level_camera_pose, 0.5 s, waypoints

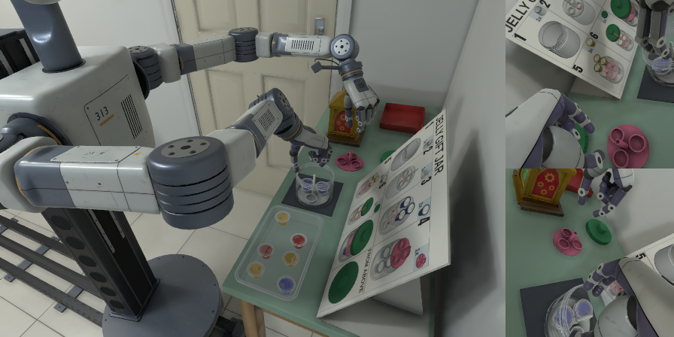R 111 499 644, 2 100 1, 94 -2 34, 54, tips 15 12 125, 24 81 125, 6 81 126, -10 40 66, -21 39 59. L 263 479 783, 0 100 -1, -37 1 93, 13, tips 15 -27 124, 15 -66 125, 7 -44 74, -10 -40 66, -21 -39 60. Base. Camera 602, -5 61 79, 100 8 0
R528625411502600501594498534054t500500500i500500500m500500500r500500500l500500500 L566620446500600499463501593013t500500500i500500500m500500500r500500500l500500500 B500500500

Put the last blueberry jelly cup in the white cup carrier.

R526621403502600500595498531026t500515500i500484500m500484500l499500499 Lr500499499l501500500
